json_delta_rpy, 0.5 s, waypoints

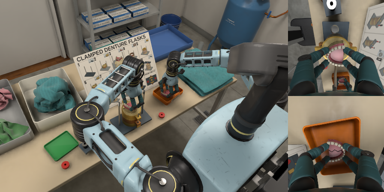R 517 -267 24, 0 0 -100, -100 5 0, 31, tips 19 -24 131, 19 23 130, -19 25 131, -19 -24 131. L 492 0 130, 0 0 -100, 100 -5 0, 32, tips 19 25 130, 19 -24 131, -19 -25 131, -19 25 131. Base. Camera -21 401 900, 50 -46 -74, -62 -78 7

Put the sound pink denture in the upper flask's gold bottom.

{"right": {"position": {"x": 0.0, "y": 0.3, "z": 0.0}, "rotation": {"roll": 0.0, "pitch": 0.2, "yaw": 0.5}, "grip": 0.15, "thumb": {"thumb_x": 0.0, "thumb_y": 8.1, "thumb_z": -2.0}, "index": {"index_x": 0.0, "index_y": -13.9, "index_z": -4.0}, "middle": {"middle_x": 0.0, "middle_y": -16.6, "middle_z": -5.6}, "ring": {"ring_x": 0.0, "ring_y": 14.2, "ring_z": -4.1}}, "left": {"position": {"x": -0.3, "y": 2.8, "z": -6.0}, "grip": 0.16, "thumb": {"thumb_x": 0.0, "thumb_y": -7.8, "thumb_z": -2.1}, "index": {"index_x": 0.0, "index_y": 14.5, "index_z": -4.5}, "middle": {"middle_x": 0.0, "middle_y": 15.0, "middle_z": -4.0}, "ring": {"ring_x": 0.0, "ring_y": -14.6, "ring_z": -4.4}}, "base": {"forward": 0.0, "left": 0.1, "turn_left": 0.0}}
